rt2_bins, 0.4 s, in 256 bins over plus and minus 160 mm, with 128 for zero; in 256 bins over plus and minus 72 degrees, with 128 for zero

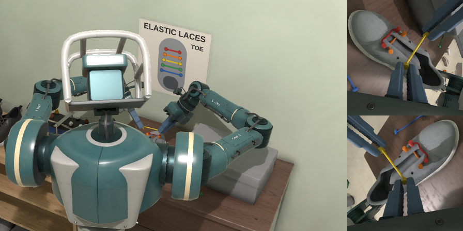R 504 -125 126, -10 58 -81, 61 -60 -51, 7. L 525 -37 123, -36 -56 -75, -83 -19 53, 8. Base. Camera -921 -173 1113, 84 1 -54, 5 -100 7

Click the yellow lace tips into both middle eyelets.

0 129 127 118 127 128 128 242 129 128 118 128 128 128 238 128 128 128
